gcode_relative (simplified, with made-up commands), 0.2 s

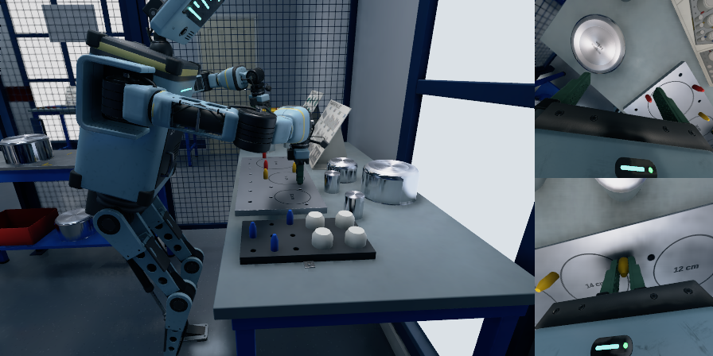R 526 -37 40, 1 0 -100, -1 -100 0, 16. L 410 464 188, 14 10 -99, 57 -82 0, 110. Base. Camera 361 -1017 406, 4 94 -34, 100 -5 -1

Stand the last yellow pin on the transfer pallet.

T1 G91 G1 X-0.1 Y-0.3 Z-3.0 A0.0 B0.0 C0.0 S0.4
